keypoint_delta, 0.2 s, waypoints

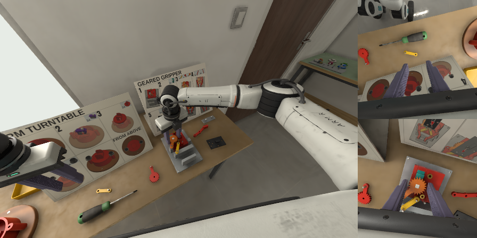R -28 509 321, 0 100 0, 80 0 60, 51. L -335 400 95, 0 100 0, -92 0 -39, 45. Base. Head -10 49. Camera 568, 0 75 66, 100 0 0

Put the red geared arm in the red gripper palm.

R500500500493499495506499505 L500500499500500501500500501 B500500500
